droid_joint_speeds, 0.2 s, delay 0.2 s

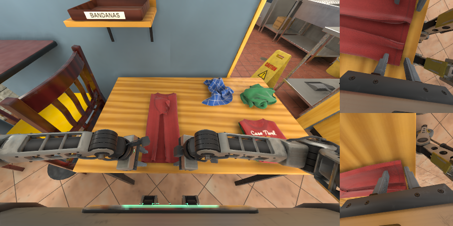R joints 39 37 -82 128 -140 75 -3, 261 -28 27, 9 34 -94, -100 2 -9, 40. L joints 48 56 -92 133 -134 60 -8, 259 109 26, 8 -34 -94, -100 -1 -8, 40. Torso joints 450. Base. Head 0 52. Camera 115 0 516, 62 0 -79, 0 -100 0

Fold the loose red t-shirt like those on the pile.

[-0.04, 0.00, -0.02, -0.04, -0.04, -0.05, -0.02, 0.63, -0.04, -0.02, -0.01, -0.05, -0.04, -0.04, -0.01, 0.63, 0.000, 0.000, 0.000, 0.00, 0.00, 0.00]
